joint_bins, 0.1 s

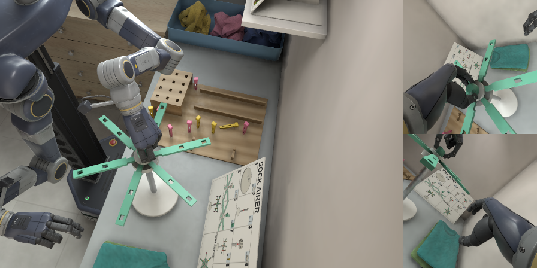R joints 105 18 -10 109 85 -108 -64, 255 -476 1048, 59 -2 -81, 79 21 57, 70, tips 15 4 125, 24 89 126, 6 89 125, -10 40 66, -21 39 60. L joints -24 76 -52 82 39 -97 40, 388 -226 1128, 0 0 -100, -72 69 0, 23, tips 16 -26 124, 24 -65 125, 6 -64 125, -10 -42 56, -22 -41 51. Torso joints 626. Base. Camera 623 -575 1893, -10 50 -86, 97 25 3

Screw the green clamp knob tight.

128 128 128 128 128 128 128 188 128 128 128 128 128 128 128 128 128 128 128 128 128 128 128 129 127 129 129 130 130 124 21 128 128 128 128 128 128 128 128 128 128 128 128 128 128 128 128 128 128 128
